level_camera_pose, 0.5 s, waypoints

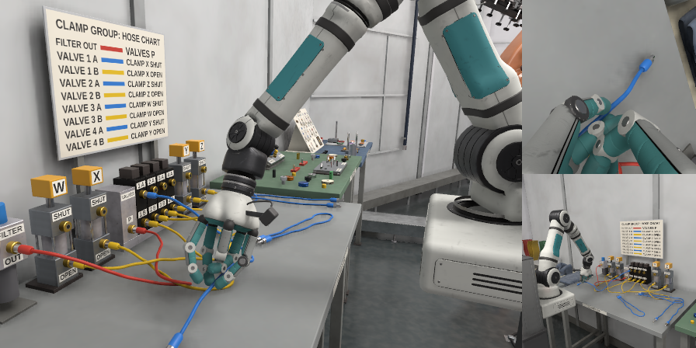R -77 318 615, -23 89 -39, -95 -13 28, 15, tips 0 -11 147, -20 6 93, 16 22 146, -6 8 147, 12 3 124. Base. Camera 393, 0 22 98, 100 -1 0
R481579404477589461405487528015t500500500i500500500m500500500r500500500l500500500 B500500500

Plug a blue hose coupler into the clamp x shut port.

R483588408478589460405490528000t500504498m499500500r501498499
